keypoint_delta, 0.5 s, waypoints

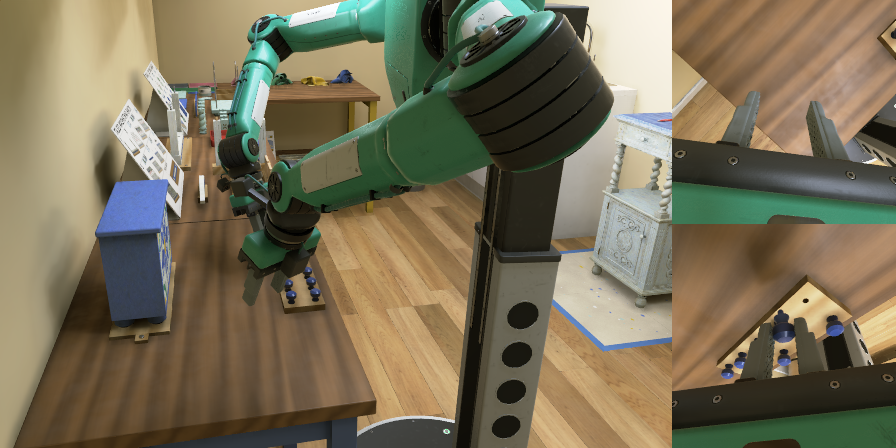R -154 550 1226, 29 94 -20, 47 4 88, 20. L -106 440 789, -31 90 29, 68 0 73, 46. Base. Camera 625, 0 39 92, 100 -1 0

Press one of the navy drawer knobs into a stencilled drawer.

R503485435402512556375511544 L500500500 B500500500
